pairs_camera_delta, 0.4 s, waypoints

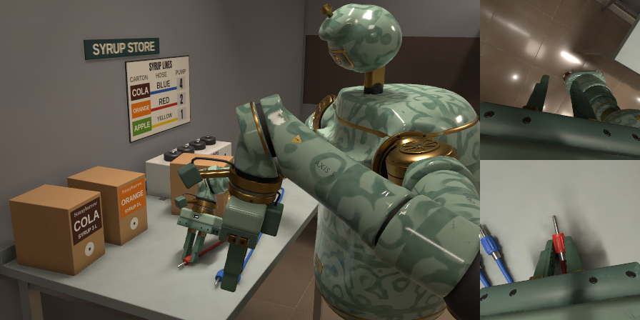R -132 257 1221, -26 95 -14, -84 -15 52, 16. L -10 156 639, -20 93 31, 17 -28 94, 35. Base. Camera 1460, 1 -96 -28

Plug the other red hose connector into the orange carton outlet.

R: position x=-4 y=-33 z=-5 rotation rx=+0.0 ry=+3.5 rz=+1.0 grip=-16 | L: position x=+0 y=+0 z=+0
